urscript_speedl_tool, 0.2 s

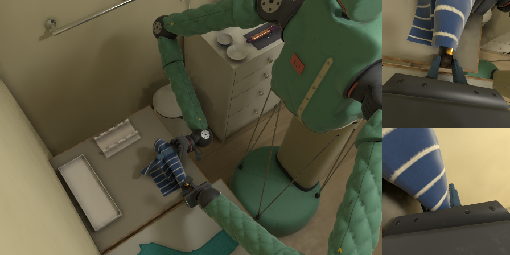R -119 1329 678, -82 -14 -55, 11 -99 8, 16. L 2 1408 577, -34 79 51, 84 1 55, 29. Base. Camera 2224, 0 85 53, 100 0 0

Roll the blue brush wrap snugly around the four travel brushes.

speedl(in_tool([0.000, 0.000, 0.000, 0.00, 0.00, 0.00]), a=5) # right
rq_move(225) # right
speedl(in_tool([0.000, 0.000, 0.000, 0.00, 0.00, 0.00]), a=5) # left
rq_move(192) # left
set_base([0.000, 0.000, 0.00])
